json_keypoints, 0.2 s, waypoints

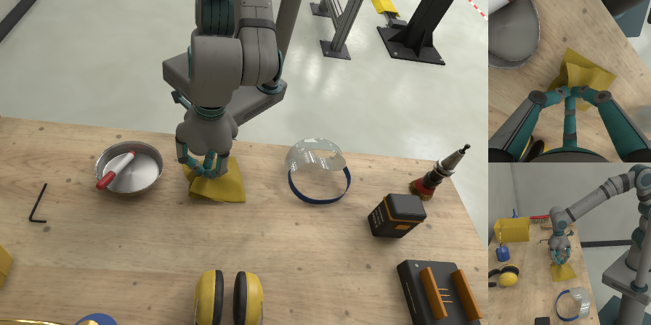R 356 346 64, 0 0 -100, -85 53 0, 2, tips 0 -9 179, 9 7 179, -10 7 179. Camera 666 662 654, -52 -36 -78, -70 70 15
{"arm": {"points": [356.3, 346.1, 183.7, 365.3, 340.1, 63.7, 346.7, 351.8, 63.7], "thumb": [0.0, -8.7, 179.4], "index": [8.6, 7.5, 179.1], "middle": [-10.2, 6.9, 179.1]}}

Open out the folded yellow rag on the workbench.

{"arm": {"points": [355.4, 353.4, 206.3, 373.1, 341.4, 86.2, 337.0, 365.0, 86.3], "thumb": [0.0, 16.9, 162.8], "index": [-21.1, -11.6, 154.5], "middle": [19.9, -11.7, 154.6]}}
